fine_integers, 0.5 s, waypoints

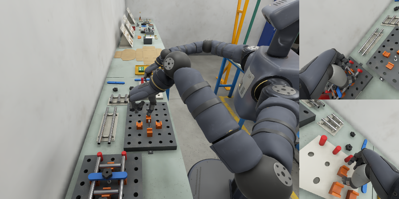R 657 -253 925, 0 0 -100, 94 35 0, 23, tips 15 20 124, 15 74 126, 6 43 74, -10 40 66, -22 39 60. L 502 345 1136, 0 0 -100, -100 0 0, 17, tips 15 -25 125, 15 -69 125, 7 -43 75, -10 -40 66, -22 -39 60. Base. Camera 345 775 1504, 24 -79 -57, -95 -30 1
65706,-25298,92538,17872,25797,-43,2323,1455,2037,12430,1489,7372,12551,644,4348,7370,-994,4039,6580,-2151,3871,5985,50200,34518,113575,22210,-22218,5,1654,1522,-2470,12461,1543,-6914,12545,661,-4333,7462,-1005,-3995,6608,-2166,-3909,5987,0,0,0

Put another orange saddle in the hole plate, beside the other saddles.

65691,-25319,90787,17916,25775,-51,2171,1575,2167,12414,1490,7266,12551,644,4348,7470,-994,4039,6680,-2051,3871,5985,50225,34524,113559,22210,-22224,7,1633,1523,-2431,12493,1545,-6946,12581,658,-4332,7469,-1008,-4000,6686,-2130,-3913,6022,0,0,0
